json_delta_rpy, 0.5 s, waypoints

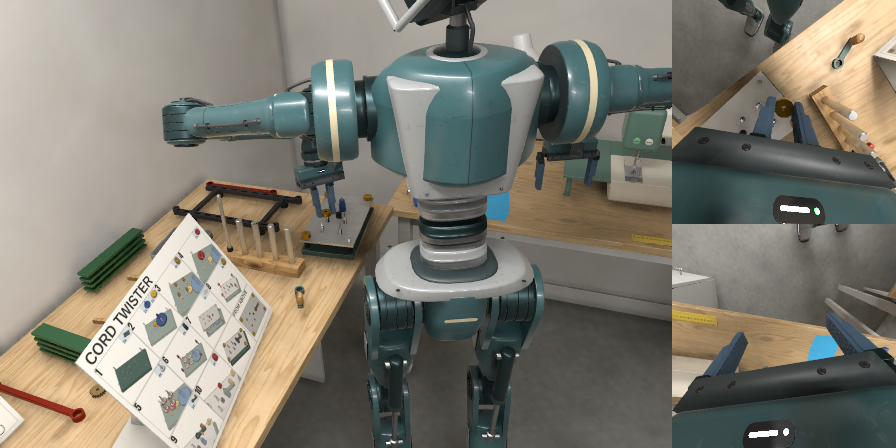R 273 -332 166, 0 0 -100, 0 100 0, 110. L 256 254 149, -23 -8 -97, -34 94 0, 24. Base. Camera -903 210 869, 84 2 -55, -3 -100 -7

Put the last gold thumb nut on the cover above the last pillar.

{"right": {"position": {"x": 0.0, "y": 0.0, "z": -0.3}}, "left": {"position": {"x": 0.1, "y": -46.8, "z": -39.3}, "rotation": {"roll": -0.1, "pitch": -0.1, "yaw": 5.1}, "grip": 0.19}, "base": {"forward": -0.5, "left": 0.2, "turn_left": 0.0}}
